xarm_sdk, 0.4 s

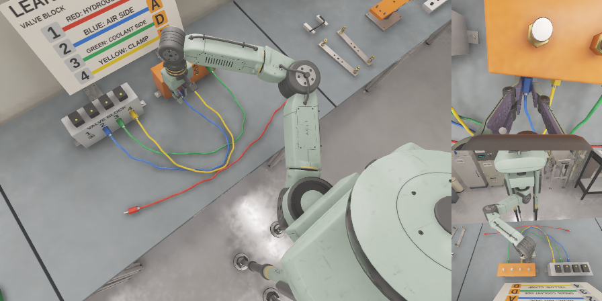R 764 25 60, -1 0 -100, 9 -100 0, 17. Base. Camera 313 264 902, 22 -26 -94, -63 -78 7
arm.set_servo_cartesian([763.6, 25.1, 59.9, -180.0, 0.3, 5.1])
arm.set_gripper_position(123)
base.move(0.0, 0.0, 0.0)

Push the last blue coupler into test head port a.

arm.set_servo_cartesian([780.6, 23.8, 59.7, -180.0, 0.4, 5.0])
arm.set_gripper_position(0)
base.move(-0.1, 0.0, 0.0)
